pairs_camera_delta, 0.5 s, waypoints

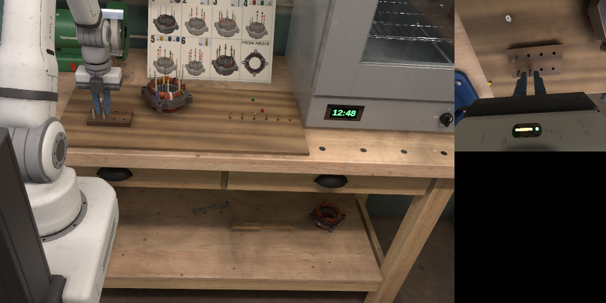R -343 -118 1222, -8 78 63, 100 4 7, 14. Base. Camera 767, 7 -77 -63

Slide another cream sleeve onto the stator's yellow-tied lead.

position x=-1 y=+5 z=+4 rotation rx=+0.1 ry=+0.0 rz=+0.0 grip=-14
